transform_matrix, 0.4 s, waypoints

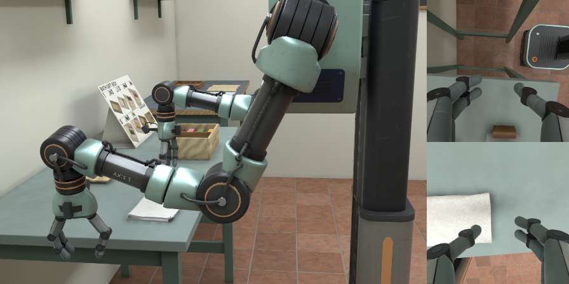R 478 -438 83, 0 0 -100, -4 -100 0, 52, tips 0 -35 146, 12 34 147, -12 34 147. L 512 197 85, -1 -17 -98, -100 -1 1, 50, tips 0 34 146, 12 -33 147, -12 -33 147. Base. Camera 87 1163 563, 15 -96 -24, -99 -14 -2
right matrix: 0.999 -0.040 -0.001 0.478 -0.040 -0.999 -0.005 -0.438 0.000 0.005 -1.000 0.083; gripper: 0.052; thumb: 0.000 -0.035 0.146; index: 0.012 0.034 0.147; middle: -0.012 0.034 0.147
left matrix: 0.014 -1.000 -0.006 0.512 -0.985 -0.013 -0.173 0.197 0.173 0.008 -0.985 0.085; gripper: 0.050; thumb: 0.000 0.034 0.146; index: 0.012 -0.033 0.147; middle: -0.012 -0.033 0.147
base: 0.000 0.000 0.000

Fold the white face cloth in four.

right matrix: 0.999 -0.054 -0.001 0.474 -0.054 -0.999 -0.005 -0.388 -0.001 0.005 -1.000 0.045
left thumb: 0.000 0.035 0.146; index: 0.012 -0.032 0.147
